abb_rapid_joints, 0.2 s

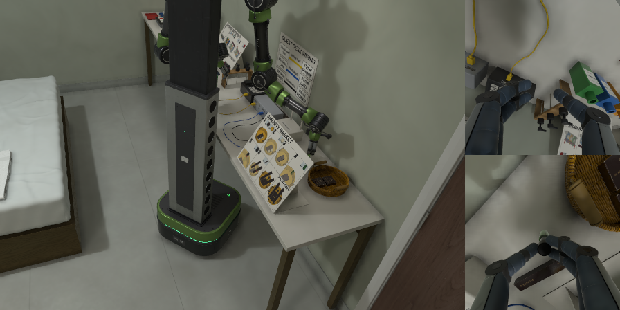R joints 95 5 71 37 -92 64, 115 -600 75, 1 -2 -100, -96 -29 0, 11, tips 0 -14 145, 12 13 146, -12 15 146. L joints -31 -18 108 -44 -85 -57, 409 128 173, 41 -11 -91, 18 98 -4, 34, tips 0 26 145, 12 -25 146, -12 -25 147. Torso joints 843. Base. Camera -1458 -892 1208, 71 34 -62, 48 -87 8
T_ROB_R: MoveAbsJ [95.1,5.3,71.1,37.1,-92.3,63.8], vmax, fine, tool0;
T_ROB_R: g_MoveTo 10.9;
T_ROB_R: Set_thumb [0.0,-13.9,145.4];
T_ROB_R: Set_index [11.5,13.5,146.4];
T_ROB_R: Set_middle [-11.5,14.8,146.0];
T_ROB_L: MoveAbsJ [-31.3,-18.1,107.9,-43.9,-85.0,-57.5], vmax, fine, tool0;
T_ROB_L: g_MoveTo 34.2;
T_ROB_L: Set_thumb [0.0,26.0,145.1];
T_ROB_L: Set_index [11.5,-25.4,146.4];
T_ROB_L: Set_middle [-11.5,-25.2,146.9];
Set_torso [843.0];
Set_base [0.0,0.0,0.0];

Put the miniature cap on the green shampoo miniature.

T_ROB_R: MoveAbsJ [95.9,2.1,74.4,38.0,-89.3,60.1], vmax, fine, tool0;
T_ROB_R: g_MoveTo 0.0;
T_ROB_R: Set_thumb [0.0,-2.7,140.8];
T_ROB_R: Set_index [11.5,5.4,143.7];
T_ROB_R: Set_middle [-11.5,3.6,141.6];
T_ROB_L: g_MoveTo 34.5;
T_ROB_L: Set_thumb [0.0,26.6,145.4];
T_ROB_L: Set_index [11.5,-25.5,146.3];
T_ROB_L: Set_middle [-11.5,-25.3,146.7];
Set_base [0.0,-0.1,0.0];
